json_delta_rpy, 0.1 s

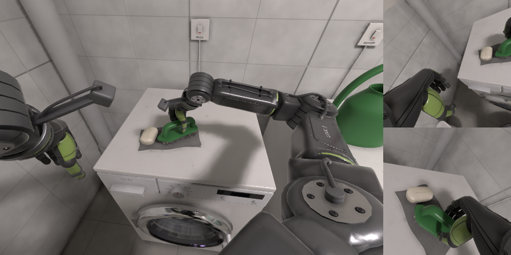R 489 -302 67, 0 0 -100, 100 -7 0, 41, tips 15 18 125, 21 75 125, 4 72 125, -12 74 122, -27 73 110. L 389 10 195, 0 0 -100, -100 0 0, 41, tips 15 -19 124, 21 -74 125, 4 -75 125, -13 -75 121, -27 -77 109. Camera 87 -52 471, 59 -46 -66, -61 -79 0

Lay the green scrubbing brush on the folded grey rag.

{"right": {"grip": 0.44}, "left": {"grip": 0.43}}
